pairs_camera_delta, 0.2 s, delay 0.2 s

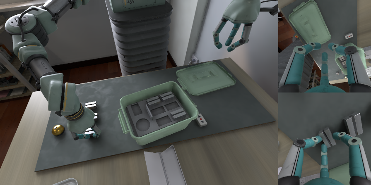R -193 164 559, 7 65 76, 75 -54 38, 28, tips 0 -17 146, 29 15 147, -14 7 147. L 314 -172 498, 7 64 76, 35 70 -62, 23, tips 0 20 146, 17 -10 146, -17 -10 146. Base. Camera 554, -7 -64 -76

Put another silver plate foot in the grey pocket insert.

R: position x=+1 y=-29 z=-35 grip=-9 thumb thumb_x=+0 thumb_y=-1 thumb_z=+2 index index_x=-14 index_y=-3 index_z=-3 middle middle_x=-1 middle_y=+7 middle_z=-1 | L: position x=+0 y=+0 z=+0 thumb thumb_x=+0 thumb_y=+0 thumb_z=-1 index index_x=+0 index_y=+0 index_z=+0 middle middle_x=+0 middle_y=+0 middle_z=+0 | base forward=+0 left=+0 turn_left=+0.0
